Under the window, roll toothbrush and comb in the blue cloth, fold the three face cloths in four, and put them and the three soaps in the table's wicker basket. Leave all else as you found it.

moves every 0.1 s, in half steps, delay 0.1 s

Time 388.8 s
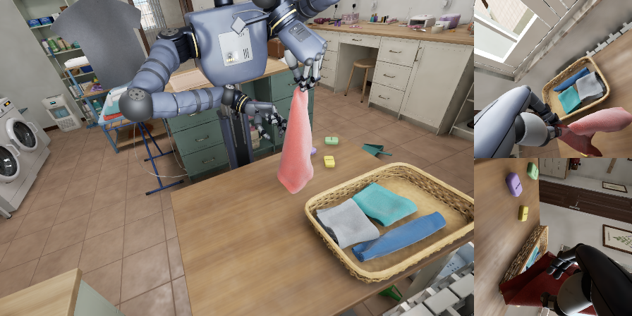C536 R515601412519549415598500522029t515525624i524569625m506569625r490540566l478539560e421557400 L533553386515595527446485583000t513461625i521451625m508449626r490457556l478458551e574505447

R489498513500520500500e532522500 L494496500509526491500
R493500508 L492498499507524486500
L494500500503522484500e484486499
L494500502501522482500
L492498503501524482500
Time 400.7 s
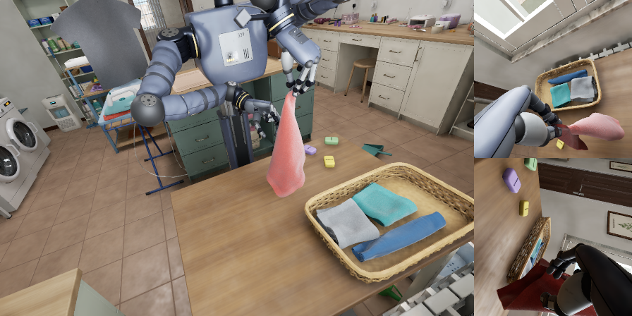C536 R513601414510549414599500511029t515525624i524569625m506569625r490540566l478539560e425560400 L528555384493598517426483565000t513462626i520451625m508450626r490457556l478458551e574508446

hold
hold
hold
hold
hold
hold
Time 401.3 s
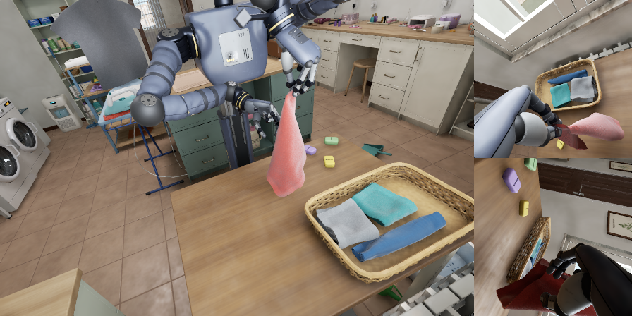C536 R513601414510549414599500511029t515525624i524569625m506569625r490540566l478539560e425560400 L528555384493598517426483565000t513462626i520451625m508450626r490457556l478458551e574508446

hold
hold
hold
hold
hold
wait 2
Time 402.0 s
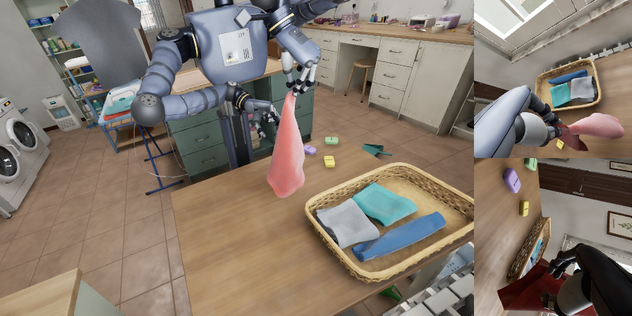C536 R513601414510549414599500511029t515525624i524569625m506569625r490540566l478539560e425560400 L528555384493598517426483565000t513462626i520451625m508450626r490457556l478458551e574508446

hold
hold
hold
hold
hold
R504504494498488500500
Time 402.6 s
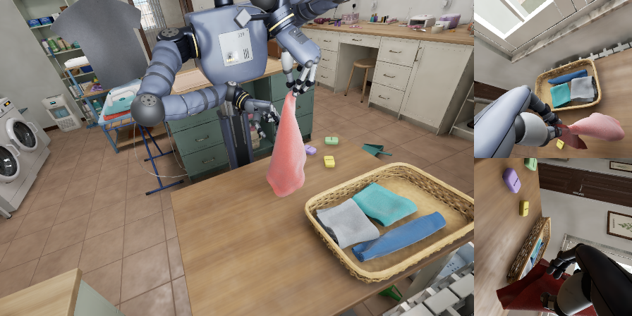C536 R513601414510549414599500511029t515525624i524569625m506569625r490540566l478539560e425560400 L528555384493598517426483565000t513462626i520451625m508450626r490457556l478458551e574508446

R511508491498476500500
R511508487496470498500
R509508487496470498500
R509508487496470498500
R511508487496468498500t500501500m500499500
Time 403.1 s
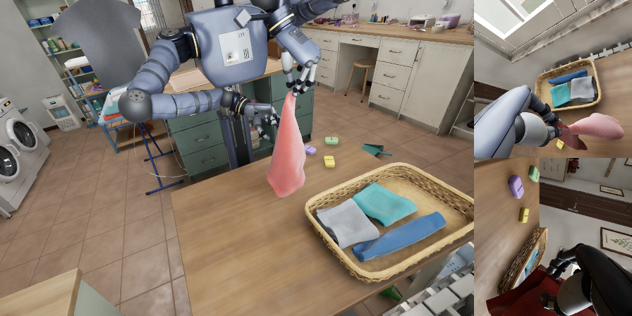C536 R516603411529546416595500533029t515525624i524569625m506569625r490540566l478539560e415554400 L528555384493598517426483565000t513462626i520451625m508450626r490457556l478458551e574508446

R513510487496468498500e468472502
R511510487496470498500
R511508487496470498500
R511508487496470498500
R513508487496468498500i500499500
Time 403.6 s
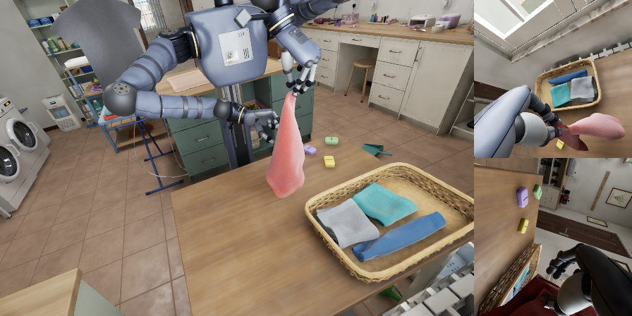C536 R520605408553542426581500558028t515525624i524569625m506568625r490540566l478539560e407549402 L528555384493598517426483565000t513462626i520451625m508450626r490457556l478458551e574508446

R511508487496470500500
R507506490498482500500
R502502496
hold
hold
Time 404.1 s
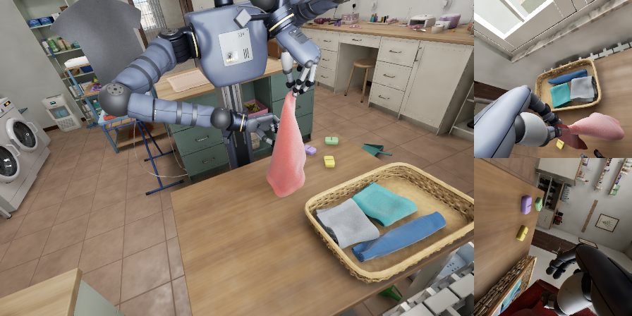C536 R522606406565540435571501571028t515525624i524568625m506568625r490540566l478539560e405550403 L528555384493598517426483565000t513462626i520451625m508450626r490457556l478458551e574508446

hold
hold
hold
hold
hold
hold
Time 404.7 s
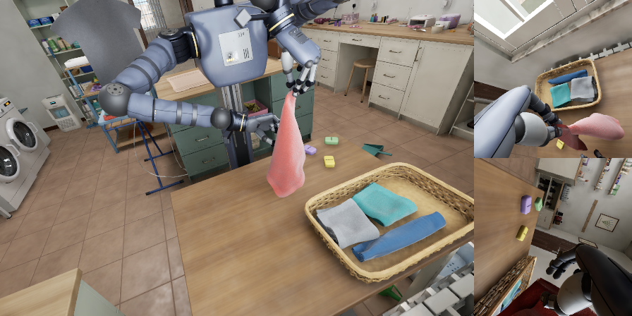C536 R522606406564541435571501571028t515525624i524568625m506568625r490540566l478539560e405550403 L528555384493598517426483565000t513462626i520451625m508450626r490457556l478458551e574508446

hold
hold
hold
hold
hold
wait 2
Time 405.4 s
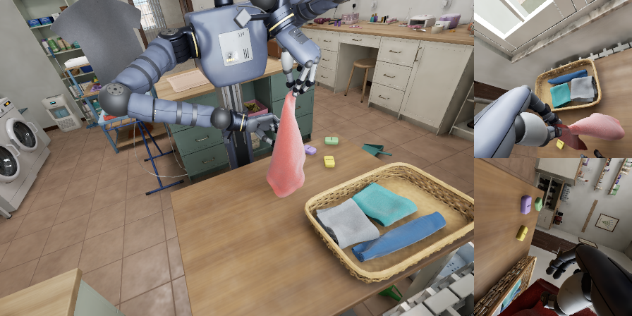C536 R522606406564541435571501571028t515525624i524568625m506568625r490540566l478539560e405550403 L528555384493598517426483565000t513462626i520451625m508450626r490457556l478458551e574508446

hold
R510502495
R521506489
R525508488
R525508486
R525508486t501505499i500498499m500498499r500500499l500500499
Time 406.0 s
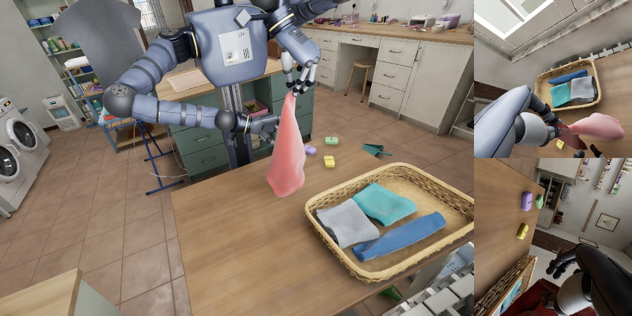C536 R527608403564541435571501571028t515525624i524568625m506568625r490540566l478539560e409552402 L528555384493598517426483565000t513462626i520451625m508450626r490457556l478458551e574508446

R523508487t501500500i500501500m500499500r500501500l501500500
R514504493t500504500i500499500m500498500r500500499
Rt500506499i500497500m500497499r500500497l500500498
Rt500499500i500499500m500501500r499500500l500499500
Rt500501500i500498500m500497500r500500501l500500501
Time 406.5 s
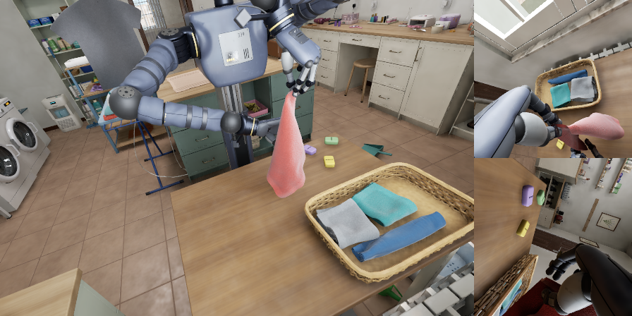C536 R530609401564541435571501571019t515531623i524565625m506565624r490540564l479539558e412553401 L528555384493598517426483565000t513462626i520451625m508450626r490457556l478458551e574508446

Ri500501500m500500501l500500501
Rt501510498i499496499m500495499r500500499l500501499
Rt500501500i500500501m500499500r500500501l501500500
Rt500508497i500495499m500495498r500500499l500500499
Rt499496502i501500501m500501501r500500501l500499501
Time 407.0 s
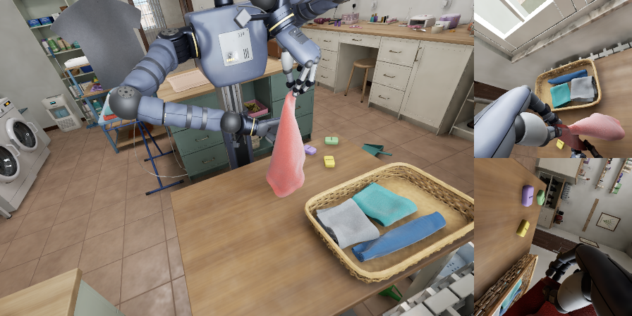C536 R530609401564541435571501571014t516534623i523564625m506562624r490540566l479539559e412553401 L528555384493598517426483565000t513462626i520451625m508450626r490457556l478458551e574508446

Rt500501500i500499500m500499500r500500499
Rt501507498i499497499m500496499r500501498l500500498
Rt500500501i500498500m500499500r500500501l501500500
Rt500506499i500496499m500498499r500500499l501500499
Rt499496502i501500501m500500501r500500502l500500502
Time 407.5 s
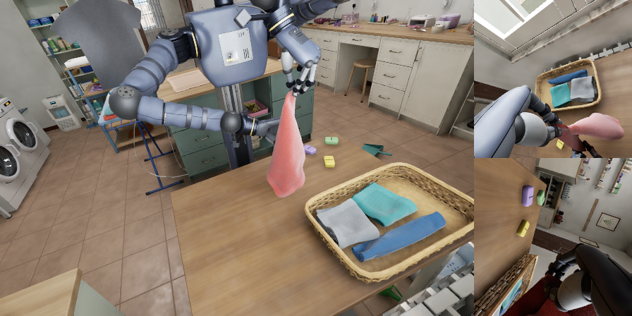C536 R530609401564541435571501571008t515537623i523560625m506560624r490540565l479539559e412553401 L528555384493598517426483565000t513462626i520451625m508450626r490457556l478458551e574508446

Rt500502499i500499500m500499500l500500501
Rt501509497i499496499m500495499r500500498l500501499
Rt502519493i498491497m499491497l501500497
Rt502518493i498491497m499491496
Rt502517493i499491497m499492496r500500497l501500497
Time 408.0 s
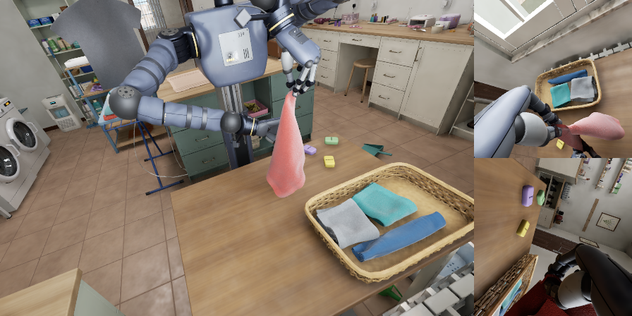C536 R530609401564541435571501571000t516544622i523558624m506556624r490540563l479539557e412553401 L528555384493598517426483565000t513462626i520451625m508450626r490457556l478458551e574508446

Rm500492496r500500497
Ri499490496l501500498
Rt502517492m500491496r500500497l500500498
Ri498489496l500500498
Rr500501497l500501498
Rl500501498
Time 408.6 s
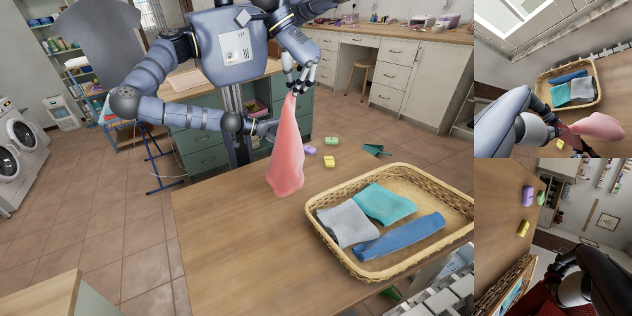C536 R530609401564541435571501571000t516544622i524557624m506555624r491540558l479540553e412553401 L528555384493598517426483565000t513462626i520451625m508450626r490457556l478458551e574508446

hold
Rm500491496r499501499l500501499
R500498506502500502500 L502500500
R497494514506502504500r499501499l500501499 L504500502
R497490520510504505500t502518492r500501499 L506502502
R496490524512506507500 L506502502502500500500
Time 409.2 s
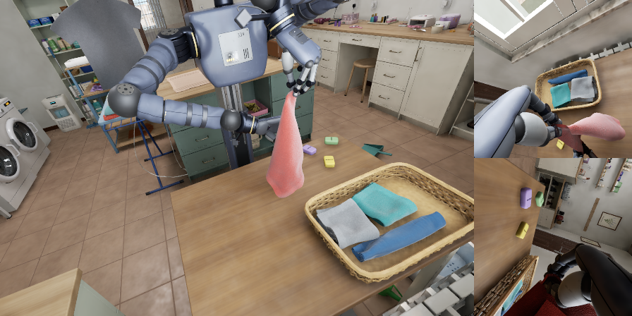C536 R530608404563544436572499570000t516544622i524557624m507555624r490542556l478541551e413549400 L529556385493598517426483565000t513462626i520451625m508450626r490457556l478458551e574508446

R494488526511506509500r500501499e523458487 L508502503502502500500
R494486528513506509500e525454488 L508504505
R494486530515506511500 L508506505
R494484532515506511500m499490495 L508506505500502500500
R494482534515508511500 L508506505
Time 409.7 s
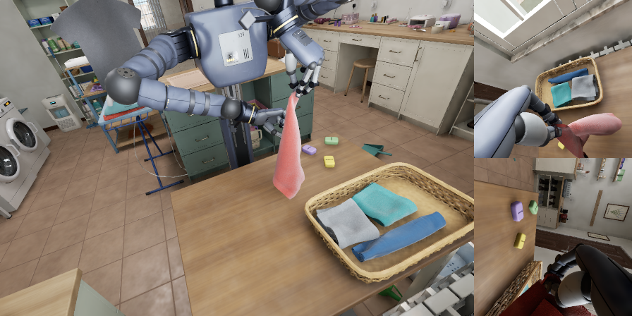C536 R528605411555557439576497565000t516544622i524557625m507555624r490543556l478541551e419538397 L531557385493598518427482566000t513462626i520451625m508450626r490457556l478458551e576509447

R492482534517508513500 L510506507502502500500
R492480536517508513500 L510508507502502500500
R492478536519508513500 L509508509
R494476538519510513500 L509510509502502500500
R494476536519510513500 L509510511e512498507
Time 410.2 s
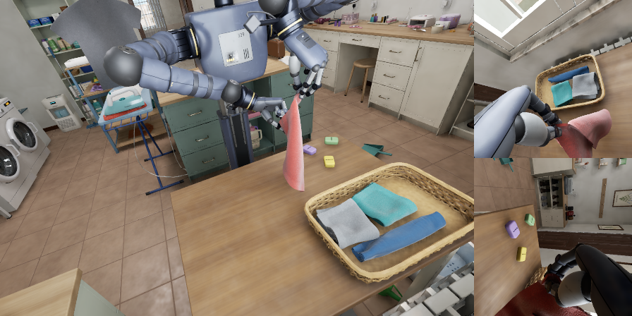C536 R525600421542573446581496559000t516544622i524557625m506555624r490543556l478541551e426525396 L533559387494598520428482567000t513462626i520451625m508450626r490457556l478458551e579510448

R494476536519510513500 L509512511500502498500
R494474536521508513500 L509512511500504498500
R492474536521508515500 L509514513
R492472536521510515500e529434516 L509514513502502500500
R494472534521510513500e527436520 L509514515502502500500
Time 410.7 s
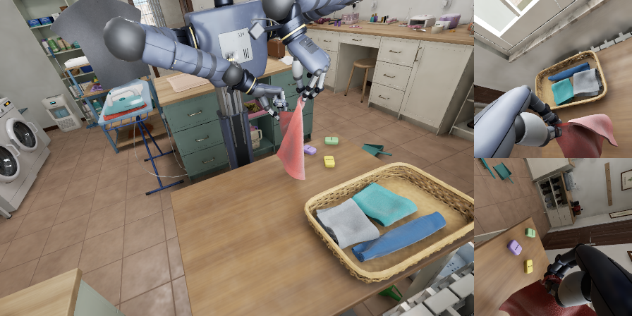C536 R522594431528587458586497551000t516544622i524557625m506555624r490543556l478541551e433510398 L536563390495598521430482569000t513462626i520451625m508450626r490457556l478458551e583511450

R496472532521510513500e521440519 L509514515502502500500
R496478524515508511500 L505510512
R497490512
R500498504502500502500
hold
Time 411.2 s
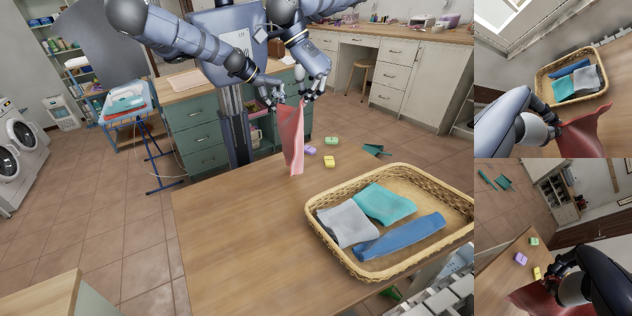C536 R521590437519592467589498546000t516544622i524557625m506555624r490543556l478541551e436501401 L537565393495597522430481569000t513462626i520451625m508450626r490457556l478458551e585512451

R500500498
hold
hold
hold
L500500500
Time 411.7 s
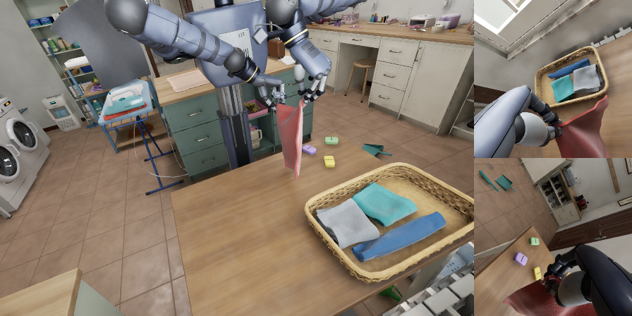C536 R521590436519592467589498546000t516544622i524557625m506555624r490543556l478541551e436501402 L537565393495597522430481569000t513462626i520451625m508450626r490457556l478458551e585512451

hold
hold
hold
hold
hold
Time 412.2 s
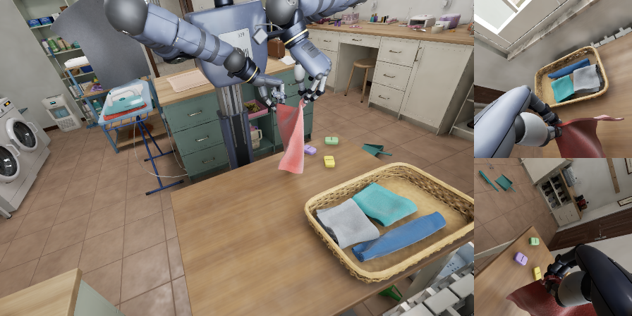C536 R521590436519592467589498546000t516544622i524557625m506555624r490543556l478541551e436501402 L537565393495597522430481569000t513462626i520451625m508450626r490457556l478458551e585512451

hold
hold
hold
hold
hold
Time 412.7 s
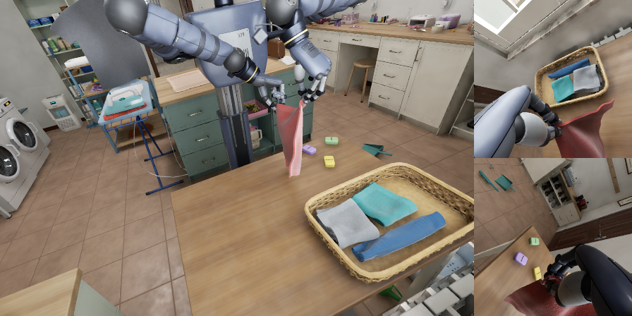C536 R521590436519592467589498546000t516544622i524557625m506555624r490543556l478541551e436501402 L537565393495597522430481569000t513462626i520451625m508450626r490457556l478458551e585512451

hold
hold
hold
hold
hold
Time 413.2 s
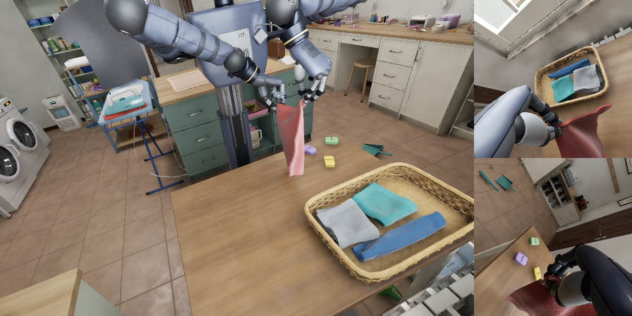C536 R521590436519592467589498546000t516544622i524557625m506555624r490543556l478541551e436501402 L537565393495597522430481569000t513462626i520451625m508450626r490457556l478458551e585512451

hold
hold
hold
hold
hold
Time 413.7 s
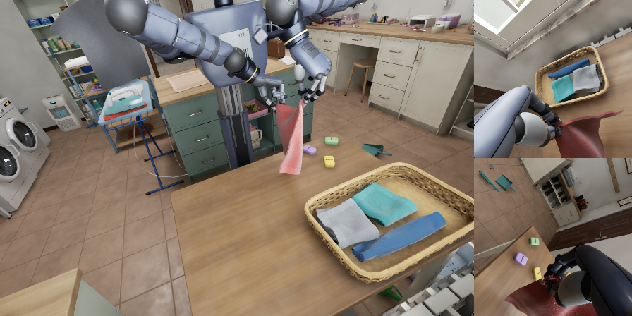C536 R521590436519592467589498546000t516544622i524557625m506555624r490543556l478541551e436501402 L537565393495597522430481569000t513462626i520451625m508450626r490457556l478458551e585512451

hold
hold
hold
hold
hold
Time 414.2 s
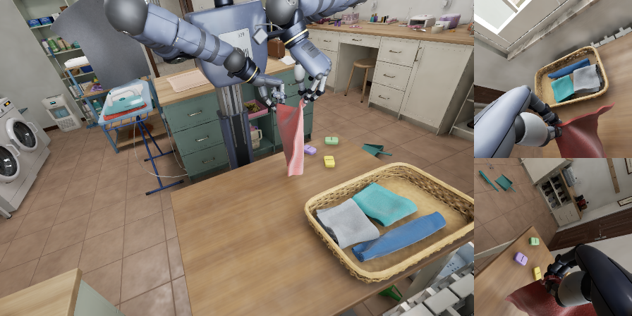C536 R521590436519592467589498546000t516544622i524557625m506555624r490543556l478541551e436501402 L537565393495597522430481569000t513462626i520451625m508450626r490457556l478458551e585512451

hold
hold
hold
hold
hold
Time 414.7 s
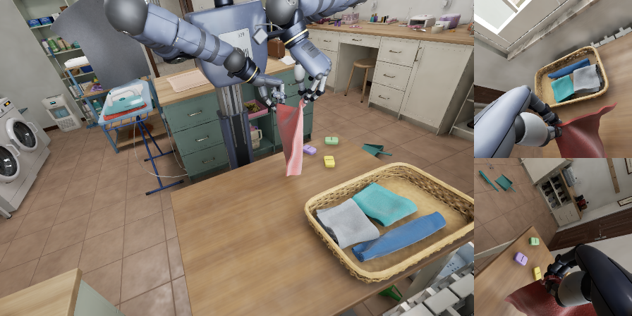C536 R521590436519592467589498546000t516544622i524557625m506555624r490543556l478541551e436501402 L537565393495597522430481569000t513462626i520451625m508450626r490457556l478458551e585512451

hold
hold
hold
hold
hold
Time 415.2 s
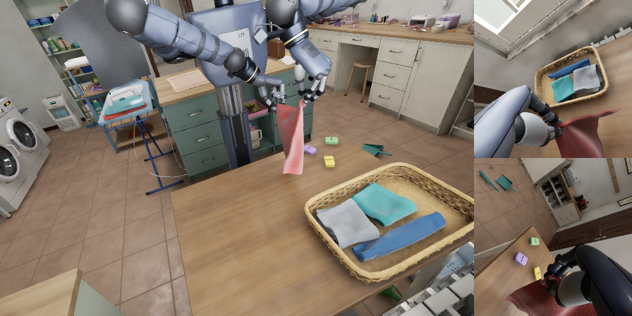C536 R521590436519592467589498546000t516544622i524557625m506555624r490543556l478541551e436501402 L537565393495597522430481569000t513462626i520451625m508450626r490457556l478458551e585512451

hold
hold
hold
hold
hold
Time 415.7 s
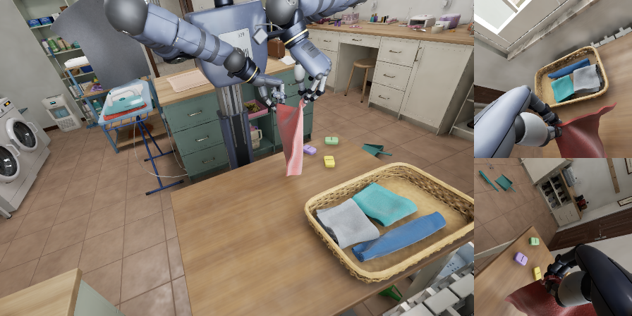C536 R521590436519592467589498546000t516544622i524557625m506555624r490543556l478541551e436501402 L537565393495597522430481569000t513462626i520451625m508450626r490457556l478458551e585512451

hold
hold
hold
hold
hold
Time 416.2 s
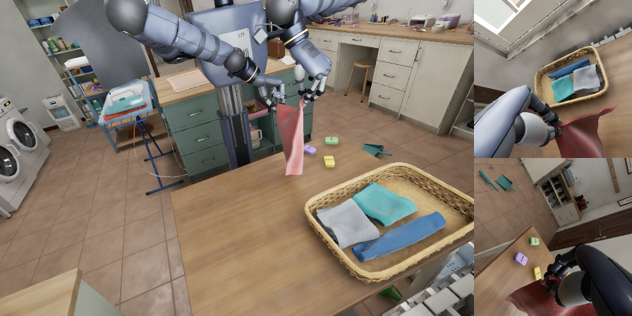C536 R521590436519592467589498546000t516544622i524557625m506555624r490543556l478541551e436501402 L537565393495597522430481569000t513462626i520451625m508450626r490457556l478458551e585512451

hold
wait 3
Re487528489
Re475554480
Re471566478
Re473570482
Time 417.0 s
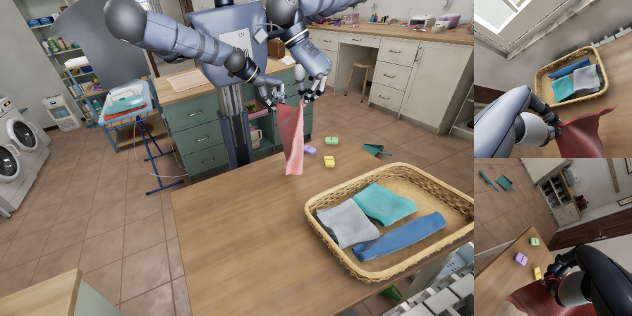C536 R521590436519592467589498546000t516544622i524557625m506555624r490543556l478541551e432510398 L537565393495597522430481569000t513462626i520451625m508450626r490457556l478458551e585512451

Re473576484
Re477580488
Re477576490
Re484552495
hold
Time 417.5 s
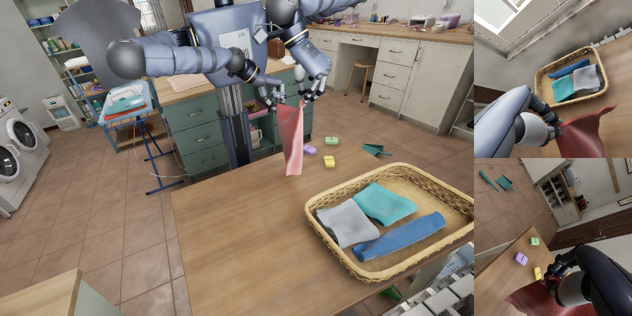C536 R521590436519593467589498546000t516544622i524557625m506555624r490543556l478541551e427529396 L537565393495597522430481569000t513462626i520451625m508450626r490457556l478458551e585512451

hold
hold
hold
R497490512508504505500 L504506506500502500500
R494478524515508511500 L505512512
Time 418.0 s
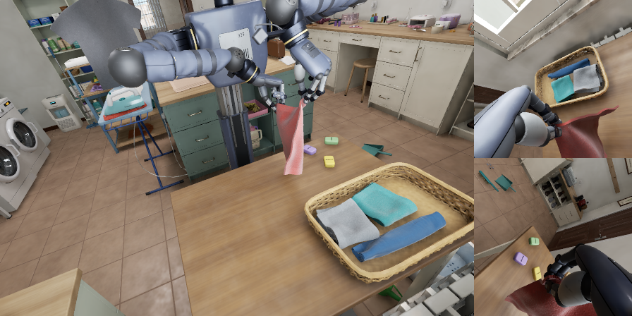C536 R521590437519593467589498546000t516544622i524557625m506555624r490543556l478541551e427528396 L537565393495597522430481569000t513462626i520451625m508450626r490457556l478458551e585512451

R496474528519508513500 L507514516502502500500
R498474526517508513500 L509514519502502500500
R496476524517508511500 L507514516502502500500
R497478522517508511500 L505514514
R497478518515506511500 L503512514500502500500
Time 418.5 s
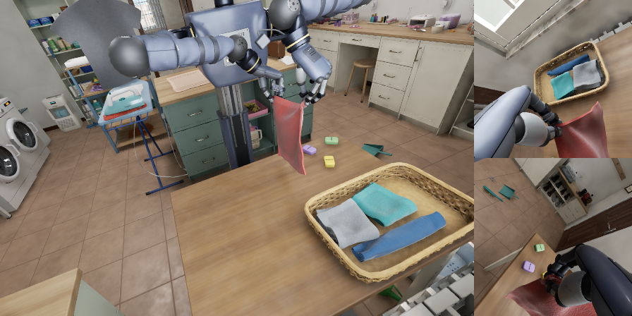C536 R520583444506598482592501539000t516544622i524557625m506555624r490543556l478541551e431522396 L539569397495597523432480570000t513462626i520451625m508450626r490457556l478458551e589514453

R497480516513506511500 L503512514500502500500
R497482516513506509500 L505510514502502500500
R499482516514506507500 L505510514
R499484512512504507500 L503510512
R497488510510504507500 L501508510
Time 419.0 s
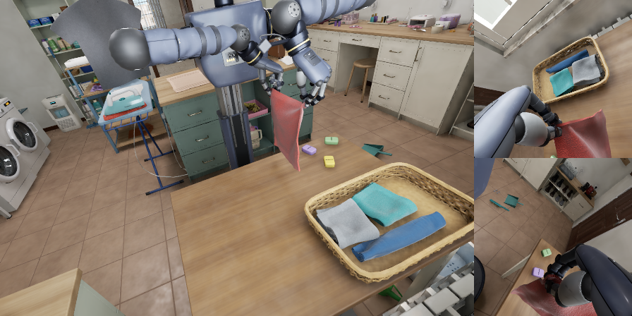C536 R519578449497600495594504534000t516544622i524557625m506555624r490543556l478541551e432519396 L540572401496597524433479571000t513462626i520451625m508450626r490457556l478458551e591516455

R498492506
L500502502
hold
hold
L500500500500502500500
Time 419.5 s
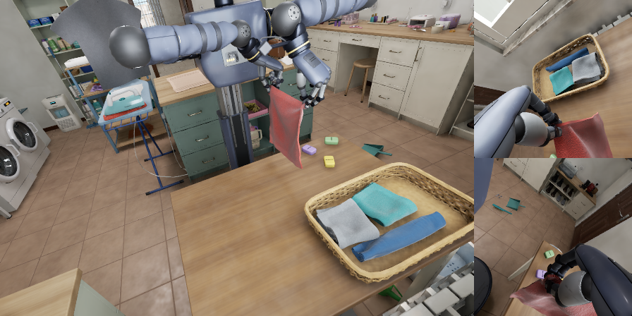C536 R518577450495600498594505533000t516544622i524557625m506555624r490543556l478541551e433518396 L540573402496597524433479571000t513462626i520451625m508450626r490457556l478458551e592516455

hold
hold
hold
hold
hold
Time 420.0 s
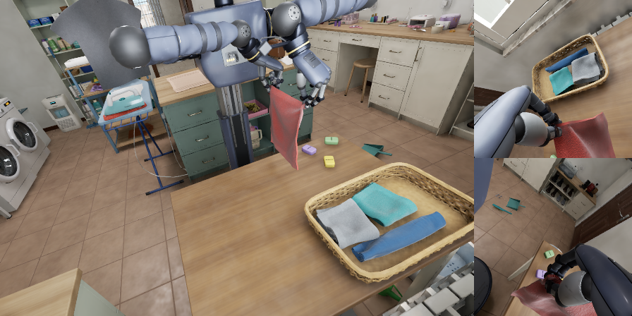C536 R518577450495600498594505533000t516544622i524557625m506555624r490543556l478541551e433518396 L540573402496597524434479572000t513462626i520451625m508450626r490457556l478458551e592516455

hold
hold
hold
hold
hold
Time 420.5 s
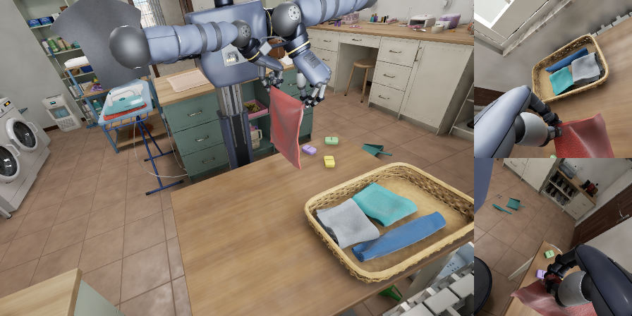C536 R518577450495600498594505533000t516544622i524557625m506555624r490543556l478541551e433518396 L540573402496597524434479572000t513462626i520451625m508450626r490457556l478458551e592516455

hold
hold
hold
hold
hold
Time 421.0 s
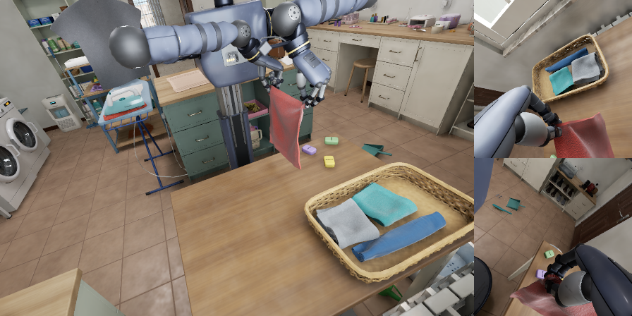C536 R518577450495600498594505533000t516544622i524557625m506555624r490543556l478541551e433518396 L540573402496597524434479572000t513462626i520451625m508450626r490457556l478458551e592516455

hold
hold
hold
hold
hold
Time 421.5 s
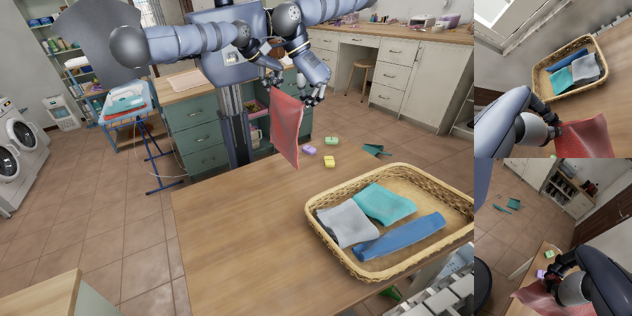C536 R518577450495600498594505533000t516544622i524557625m506555624r490543556l478541551e433518396 L540573402496597524434479572000t513462626i520451625m508450626r490457556l478458551e592516455

hold
hold
hold
R496514500 L496516502
R492526501500498500500 L490532501
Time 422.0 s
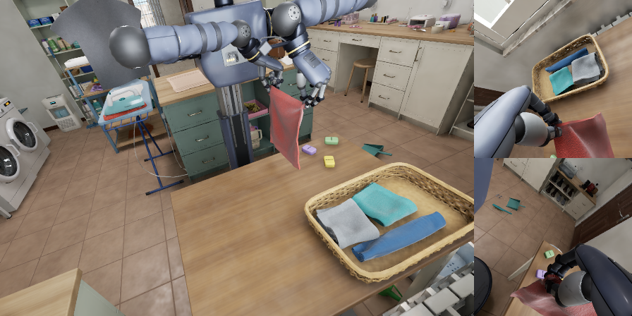C536 R518578450495600498594506533000t516544622i524557625m506555624r490543556l478541551e433519396 L540574402496597524434479572000t513462626i520451625m508450626r490457556l478458551e592517455

R488532501500496500500e494512498 L488540501e491512491
R488530499 L488538499
R488530501500498500500 L488538499
R486530501500496500500 L486538501
R480524495500498498500 L480530497498504502500
